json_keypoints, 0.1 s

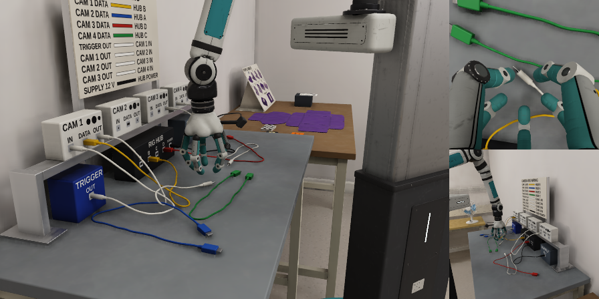R 192 453 62, 1 -6 -100, -3 100 -6, 49, tips 0 -33 146, 31 -10 146, 19 26 146, -19 26 146, -31 -10 146. Base. Camera -701 871 401, 85 -45 -29, -47 -88 0
{"arm": {"points": [191.1, 459.7, 181.8, 193.1, 418.3, 64.0, 191.1, 487.1, 59.9], "thumb": [0.0, -32.7, 146.5], "index": [31.3, -10.4, 146.1], "middle": [19.1, 26.3, 146.4], "ring": [-18.9, 26.2, 146.5], "little": [-31.2, -9.7, 146.4]}, "base": [0.0, 0.0, 0.000]}

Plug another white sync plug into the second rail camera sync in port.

{"arm": {"points": [192.2, 456.0, 185.2, 198.5, 415.3, 67.4, 188.5, 483.1, 63.4], "thumb": [0.0, -32.8, 146.4], "index": [31.4, -10.4, 146.1], "middle": [18.7, 25.9, 146.4], "ring": [-18.4, 25.8, 146.5], "little": [-31.3, -9.7, 146.4]}, "base": [0.0, -0.2, 0.000]}
